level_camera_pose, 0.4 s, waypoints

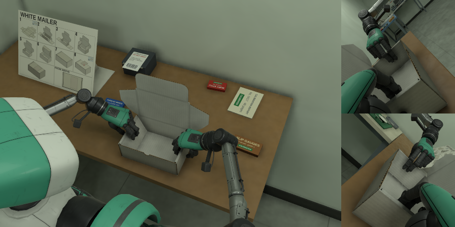R -13 1041 696, -16 97 19, -89 -23 40, 19, tips 15 30 124, 24 64 125, 6 64 125, -10 40 66, -21 39 59. L -218 1036 783, 29 96 -3, -88 28 37, 19, tips 15 -33 123, 24 -67 125, 6 -67 125, -10 -41 61, -22 -40 55. Base. Camera 1094, -4 76 65, 100 6 0
R497760424484597519411477540019t500500500i500500500m500500500r500500500l500500500 L446759446529596497412528537019t500500500i500500500m500500500r500500500l500500500 B500500500

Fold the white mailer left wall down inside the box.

R497763423484597516411478539019t499500500r500500503 L447760445507600507408504538007t500497499i500503499m500503499r500500502l501500502
